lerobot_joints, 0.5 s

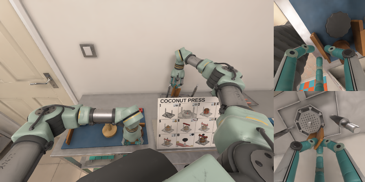R joints 84 56 -83 55 -134 114 123, 533 -549 148, -8 -3 -100, 95 31 -8, 3, tips 0 -13 147, 5 5 146, -7 5 145. L joints 77 -5 -100 104 -137 102 59, 326 -112 57, 0 1 -100, 94 -35 0, 29, tips 0 23 146, 19 -11 146, -20 -11 146. Torso joints 439. Base. Head -24 41. Camera 104 -38 632, 68 -30 -67, -41 -91 0
{"right_j1.pos": 83.8, "right_j2.pos": 56.0, "right_j3.pos": -83.3, "right_j4.pos": 55.0, "right_j5.pos": -133.6, "right_j6.pos": 114.2, "right_j7.pos": 123.1, "right_grip.pos": 2, "right_thumb_x.pos": 0.0, "right_thumb_y.pos": -12.9, "right_thumb_z.pos": 147.3, "right_index_x.pos": 4.9, "right_index_y.pos": 5.1, "right_index_z.pos": 146.0, "right_middle_x.pos": -6.8, "right_middle_y.pos": 5.3, "right_middle_z.pos": 145.2, "left_j1.pos": 77.2, "left_j2.pos": -4.5, "left_j3.pos": -100.1, "left_j4.pos": 104.5, "left_j5.pos": -136.9, "left_j6.pos": 102.4, "left_j7.pos": 58.6, "left_grip.pos": 21, "left_thumb_x.pos": 0.0, "left_thumb_y.pos": 23.0, "left_thumb_z.pos": 146.4, "left_index_x.pos": 19.0, "left_index_y.pos": -11.2, "left_index_z.pos": 145.9, "left_middle_x.pos": -20.1, "left_middle_y.pos": -11.3, "left_middle_z.pos": 146.2, "t1.pos": 439.5, "forward.pos": 0.0, "left.pos": 0.0, "turn_left.pos": 0.0, "pan.pos": -24.1, "tilt.pos": 41.4}

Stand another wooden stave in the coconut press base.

{"right_j1.pos": 83.3, "right_j2.pos": 56.4, "right_j3.pos": -82.9, "right_j4.pos": 55.0, "right_j5.pos": -132.3, "right_j6.pos": 113.9, "right_j7.pos": 121.1, "right_grip.pos": 0, "right_thumb_x.pos": 0.0, "right_thumb_y.pos": -0.5, "right_thumb_z.pos": 141.4, "right_index_x.pos": -4.8, "right_index_y.pos": -3.0, "right_index_z.pos": 139.0, "right_middle_x.pos": 2.7, "right_middle_y.pos": -0.9, "right_middle_z.pos": 139.1, "left_j1.pos": 76.7, "left_j2.pos": -4.5, "left_j3.pos": -100.5, "left_j4.pos": 104.1, "left_j5.pos": -137.2, "left_j6.pos": 102.0, "left_j7.pos": 58.5, "left_grip.pos": 21, "left_thumb_x.pos": 0.0, "left_thumb_y.pos": 22.6, "left_thumb_z.pos": 146.6, "left_index_x.pos": 19.3, "left_index_y.pos": -11.3, "left_index_z.pos": 146.1, "left_middle_x.pos": -20.3, "left_middle_y.pos": -11.3, "left_middle_z.pos": 146.1, "t1.pos": 439.4, "forward.pos": 0.0, "left.pos": 0.2, "turn_left.pos": 0.0, "pan.pos": -24.0, "tilt.pos": 41.4}
